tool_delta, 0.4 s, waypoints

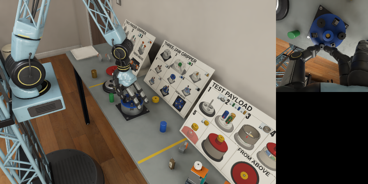R -67 680 843, 0 100 0, 83 0 -56, 9, tips 0 -17 175, 30 117 164, 0 15 177, -30 113 166. Camera 784, 0 61 79, 100 0 0

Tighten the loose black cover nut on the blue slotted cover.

R498499503500500599491t500501499i500502499m500495499r500500500
